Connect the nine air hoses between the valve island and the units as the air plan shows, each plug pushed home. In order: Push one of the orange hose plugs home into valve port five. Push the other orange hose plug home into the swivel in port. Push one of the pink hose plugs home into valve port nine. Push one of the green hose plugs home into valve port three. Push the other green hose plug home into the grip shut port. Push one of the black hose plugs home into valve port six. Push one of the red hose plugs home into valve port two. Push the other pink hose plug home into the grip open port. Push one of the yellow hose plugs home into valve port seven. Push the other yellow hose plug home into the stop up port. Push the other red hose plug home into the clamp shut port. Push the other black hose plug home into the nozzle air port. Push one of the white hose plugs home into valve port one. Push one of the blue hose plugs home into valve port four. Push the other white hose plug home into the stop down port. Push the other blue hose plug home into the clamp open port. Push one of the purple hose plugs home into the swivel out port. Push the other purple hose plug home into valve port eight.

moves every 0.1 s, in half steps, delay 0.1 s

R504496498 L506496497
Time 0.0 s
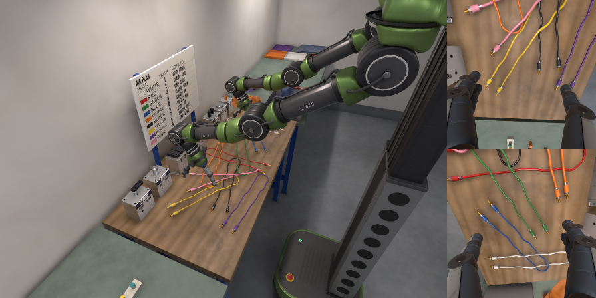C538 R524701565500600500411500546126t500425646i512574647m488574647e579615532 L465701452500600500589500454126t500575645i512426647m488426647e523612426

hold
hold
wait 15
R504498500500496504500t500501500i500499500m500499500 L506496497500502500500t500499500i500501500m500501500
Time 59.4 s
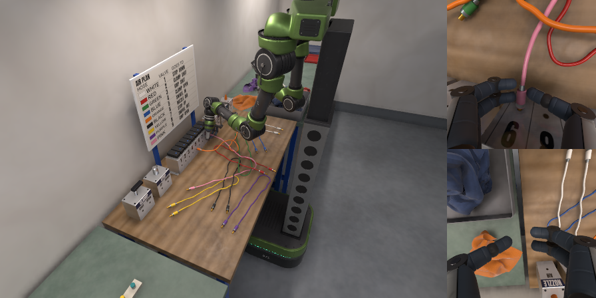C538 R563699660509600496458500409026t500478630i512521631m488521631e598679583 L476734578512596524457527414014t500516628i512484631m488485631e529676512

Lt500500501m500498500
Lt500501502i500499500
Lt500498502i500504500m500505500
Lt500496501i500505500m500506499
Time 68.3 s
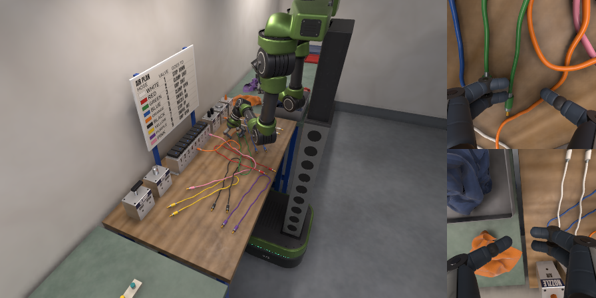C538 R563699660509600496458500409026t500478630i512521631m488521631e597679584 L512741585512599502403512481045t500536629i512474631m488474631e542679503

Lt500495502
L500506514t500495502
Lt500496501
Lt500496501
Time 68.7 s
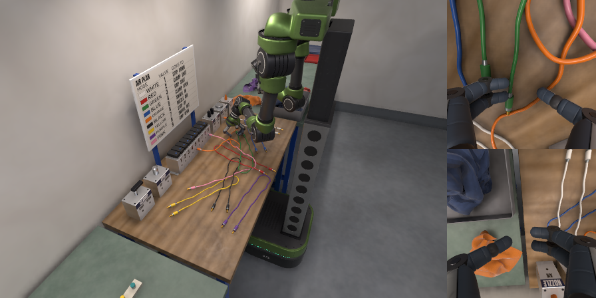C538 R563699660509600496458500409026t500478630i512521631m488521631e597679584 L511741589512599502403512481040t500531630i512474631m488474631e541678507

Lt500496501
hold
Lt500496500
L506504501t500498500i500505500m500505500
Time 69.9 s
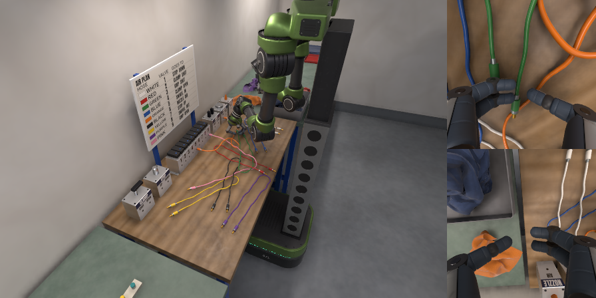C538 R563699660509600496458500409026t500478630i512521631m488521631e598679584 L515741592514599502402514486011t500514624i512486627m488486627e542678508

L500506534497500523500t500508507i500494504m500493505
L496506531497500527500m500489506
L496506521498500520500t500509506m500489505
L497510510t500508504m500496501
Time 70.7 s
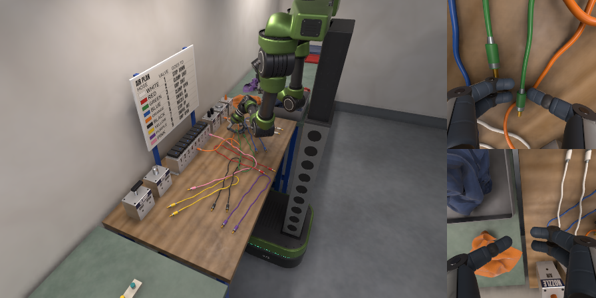C538 R563699660509600496458500409026t500478630i512521631m488521631e598679584 L515742598499600500401499486018t500516626i512481631m488480631e542677515

hold
Lt500511507
Lt500513507i500499500m500499500
L498504500t500514507
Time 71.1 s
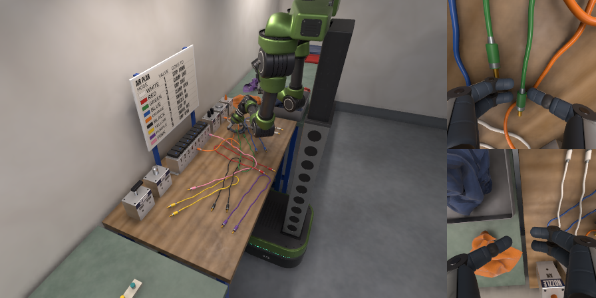C538 R563699660509600496458500409026t500478630i512521631m488521631e598679584 L515742598499600500401499486019t500517627i512481631m488481631e542677515

L498494500t500515507
L499492504t500515507
L497494508t500513506
L496498515t500509504
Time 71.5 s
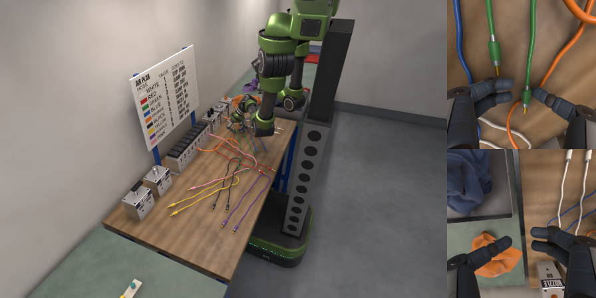C538 R563699660509600496458500409026t500478630i512521631m488521631e598679584 L515741598499600500401499486028t500525632i512480631m488480631e542677515

L496502517t500505502
L498504514t500502501
L499504510t500500501
Lt500498500
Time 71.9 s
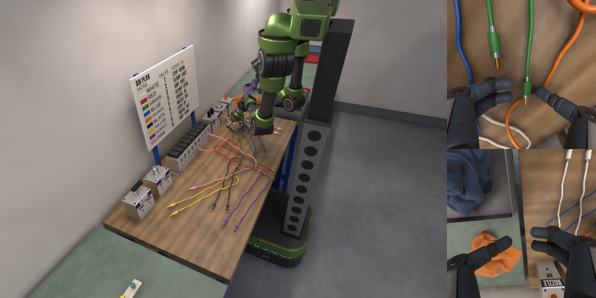C538 R563699660509600496458500409026t500478630i512521631m488521631e597679584 L514741601499600500401499486032t500529633i512480631m488480631e542676518

Lt500496499
L500504500t500495498
Lt500495498
Lt500495498
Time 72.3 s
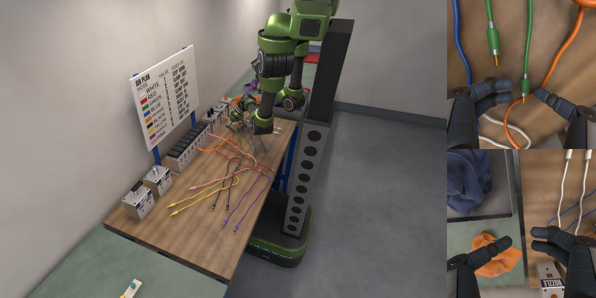C538 R563699660509600496458500409026t500478630i512521631m488521631e597679584 L514741601499600500401499486029t500526632i512480631m488480631e542676519

Lt500495498
Lt500496498
Lt500497499
Lt500498499
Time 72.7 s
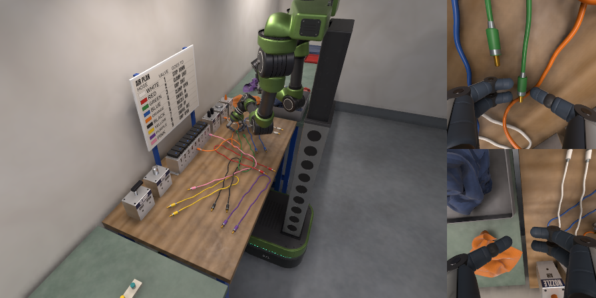C538 R563699660509600496458500409026t500478630i512521631m488521631e598679584 L514741601499600500401499486024t500521629i512480631m488480631e542676519

Lt500499500
Lt500501500
hold
hold
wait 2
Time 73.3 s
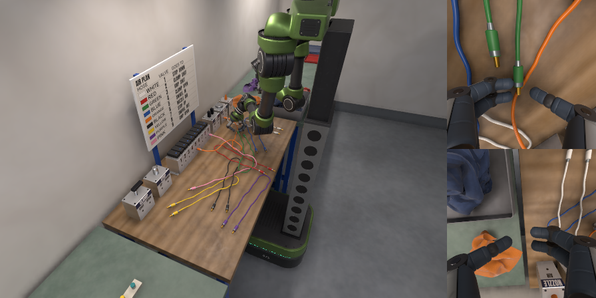C538 R563699660509600496458500409026t500478630i512521631m488521631e598679584 L514741601500600500401500486024t500521629i512480631m488480631e542676519

hold
L507498489500496500500
L511498478500490500500
L512500470500488500500
L510502469500490500500
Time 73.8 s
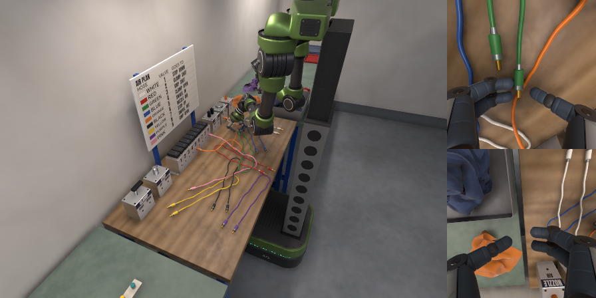C538 R563699660509600496458500409026t500478630i512521631m488521631e598679584 L515741600500600500401500483024t500521629i512480631m488480631e542676518

L505504477500492500500
L504506485
hold
hold
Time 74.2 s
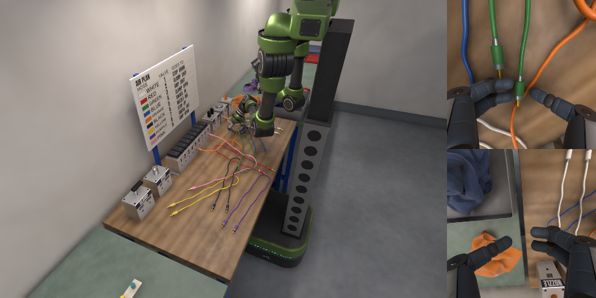C538 R563699660509600496458500409026t500478630i512521631m488521631e598679584 L516742596500600500402500479024t500521629i512480630m488480631e543677515

hold
hold
hold
Li500499500
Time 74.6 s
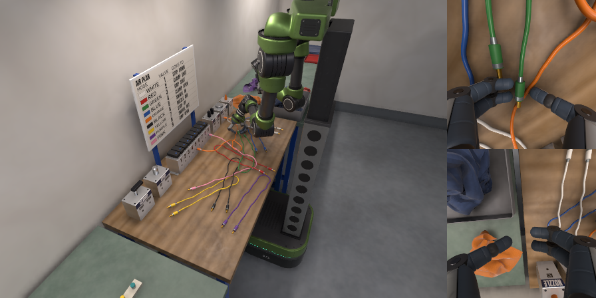C538 R563699660509600496458500409026t500478630i512521631m488521631e598679584 L516742596500600500402500479024t500521629i512480630m488480631e543677515

Lt500495500i500505500m500505500
hold
Lm500505500
Lt500495500i500505500m500505500
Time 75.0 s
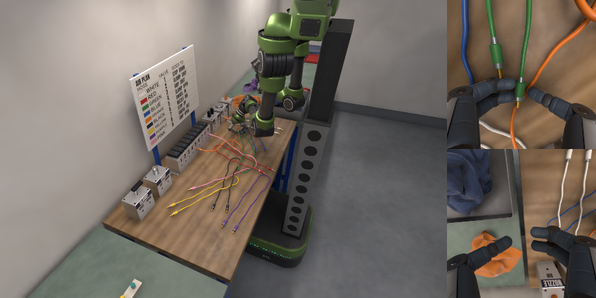C538 R563699660509600496458500409026t500478630i512521631m488521631e598679584 L516742596500600500402500479017t500517629i512484630m488483631e543677515

Lt500498499i500501499m500502499
Lt500493496i500505498m500505497
Lt500491494i500507496m500507496
Lt500491495m500508497
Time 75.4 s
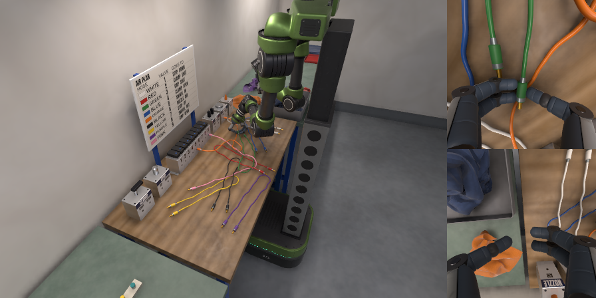C538 R563699660509600496458500409026t500478630i512521631m488521631e598679584 L516742596500600500402500479010t500514628i512487630m488486630e543677515

Lt500491496i500507497
Lt500492496m500507497
hold
Lt500493496
hold
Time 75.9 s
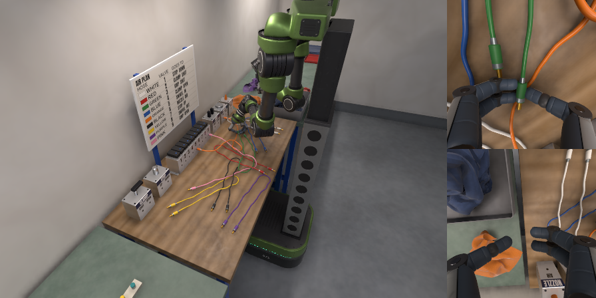C538 R563699660509600496458500409026t500478630i512521631m488521631e598679584 L516742596500600500402500479009t500513628i512487630m488487630e543677515

Lt500494497i500506498m500506497
hold
Lt500492496i500507497m500507497
Lt500488493i500510495m500510495
Lt500488492i500511494m500511494
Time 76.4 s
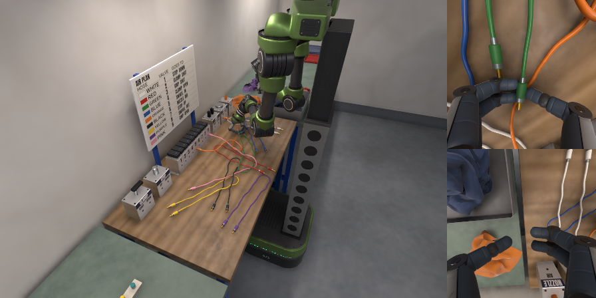C538 R563699660509600496458500409026t500478630i512521631m488521631e598679584 L516742596500600500402500479009t500513628i512487630m488487630e543677515

Lt500488492
L500496498
L501482492
L504460483
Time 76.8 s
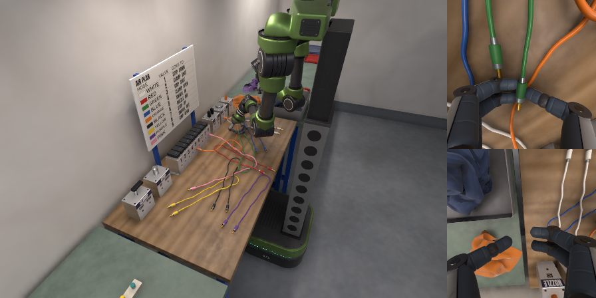C538 R563699660509600496458500409026t500478630i512521631m488521631e598679584 L516742596500600500402500479008t500512627i512487630m488487630e543677515

L507422473
L508392467
L508390465
L506406469
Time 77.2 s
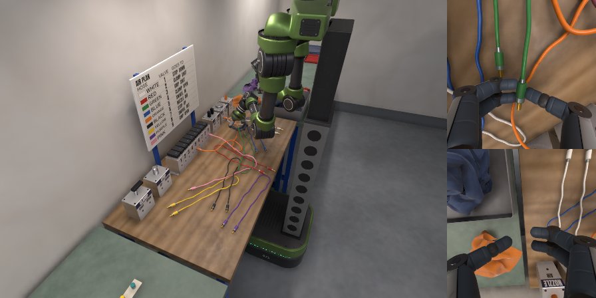C538 R563699660509600496458500409026t500478630i512521631m488521631e598679584 L517732594500600500402500479008t500512627i512487630m488487630e543678511

L505442477
L504470487
hold
L502496498
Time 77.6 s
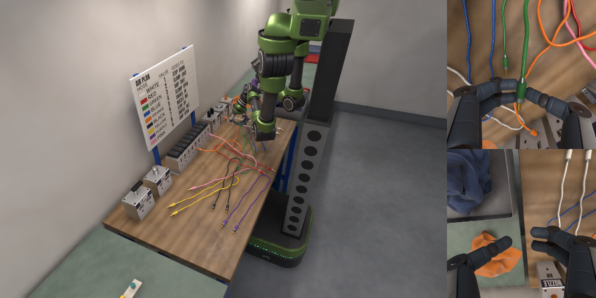C538 R563699660509600496458500409026t500478630i512521631m488521631e598679584 L517721590500600500402500479008t500512627i512487630m488487630e543678508

hold
hold
hold
L486498482500494500500
L467500462502488500500
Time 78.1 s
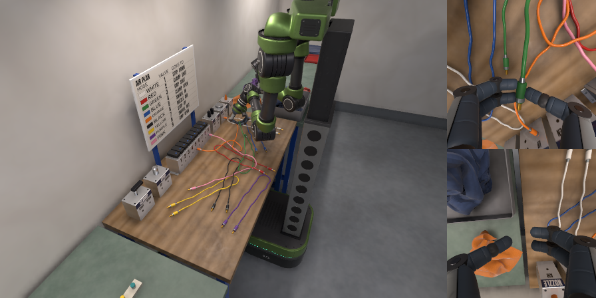C538 R563699660509600496458500409026t500478630i512521631m488521631e597679584 L517720590500600500402500479008t500512627i512487630m488487630e543678509

L439502431500478500500
L416504408500468500500
L397506386498460500500
L386506373498456500500
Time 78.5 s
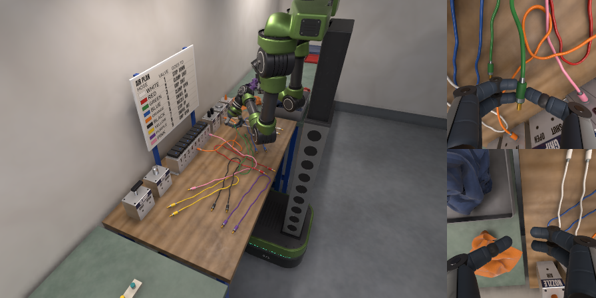C538 R563699660509600496458500409026t500478630i512521631m488521631e597679584 L508721580500600500406500467008t500512627i512487630m488487630e543679503

L383506369498454500500
L385506367498452500500
L387506367498452500500
L387506367498452500500
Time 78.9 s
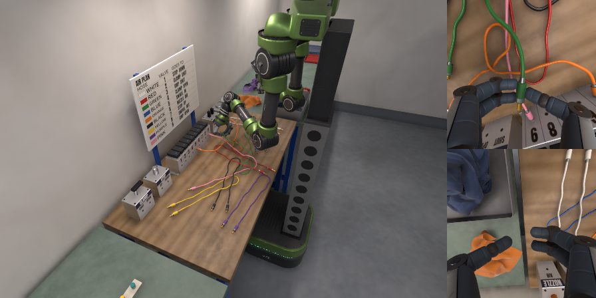C538 R563699660509600496458500409026t500478630i512521631m488521631e598679584 L489722559501600500417501444008t500512627i512487630m488487630e543680495

L387506367498452500500
L387508369498452502500
L387510371499454504500
L388514377499456506500
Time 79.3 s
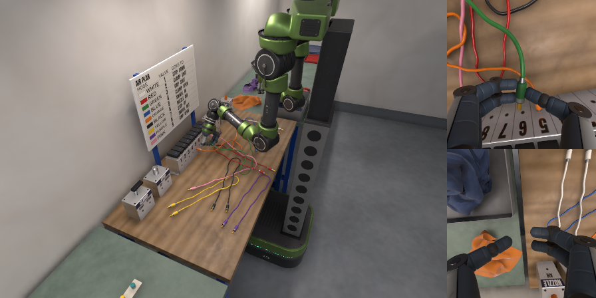C538 R563699660509600496458500409026t500478630i512521631m488521631e598679584 L471723538502600500435501424008t500512627i512487630m488487630e544680493

L403526395499464506500
L422538421499472504500
L448542452498482502500
L469540478
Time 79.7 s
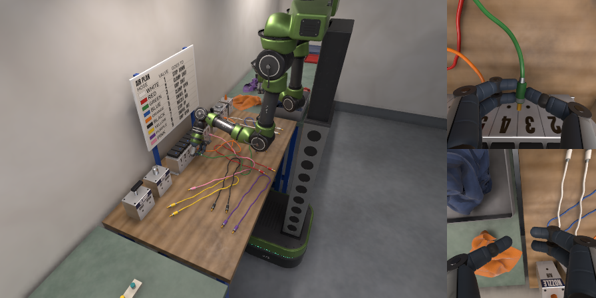C538 R563699660509600496458500409026t500478630i512521631m488521631e598679584 L456728523500600500451500413008t500512627i512487630m488487630e540679495

L485526494
L494514499
hold
hold
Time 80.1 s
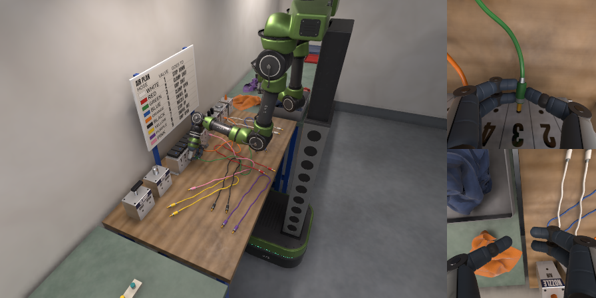C538 R563699660509600496458500409026t500478630i512521631m488521631e598679584 L453732521500600500453500412008t500512627i512487630m488487630e537679496

hold
hold
hold
hold
hold
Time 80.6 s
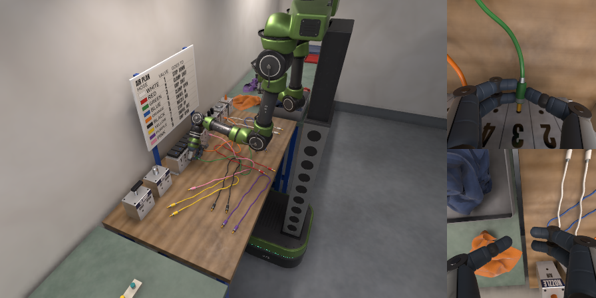C538 R563699660509600496458500409026t500478630i512521631m488521631e598679584 L453732521500600500453500412008t500512627i512487630m488487630e537679496

hold
hold
hold
hold
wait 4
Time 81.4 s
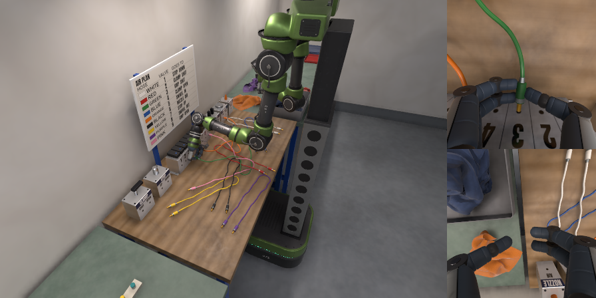C538 R563699660509600496458500409026t500478630i512521631m488521631e598679584 L453732521500600500453500412008t500512627i512487630m488487630e537679496

L495506505497498492500
L489514507494494487500
L485514510494494487500
L485510508
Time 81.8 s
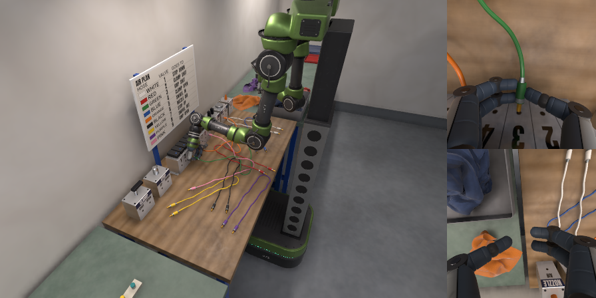C538 R563699660509600496458500409026t500478630i512521631m488521631e598679584 L452733522504600498455500411007t500511627i512487630m488487630e535679497

L487506506
L489506505
L491504505
L493502505
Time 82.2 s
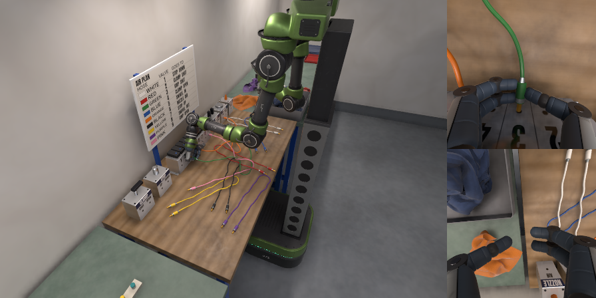C538 R563699660509600496458500409026t500478630i512521631m488521631e598679584 L450735523507600497456500410007t500511627i512487630m488487630e530678499

L494498503
L496496502
L496494502
L496494502
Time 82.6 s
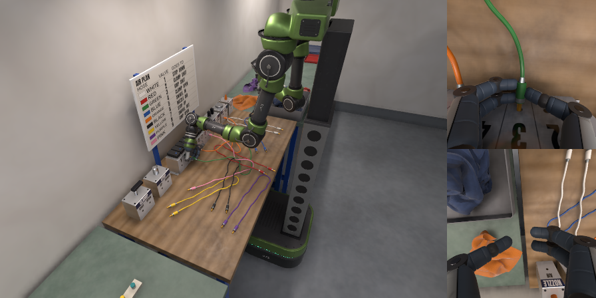C538 R563699660509600496458500409026t500478630i512521631m488521631e598679584 L449735523507600497456500410008t500512627i512487630m488488630e529678500

L494494503
L493494505
hold
hold
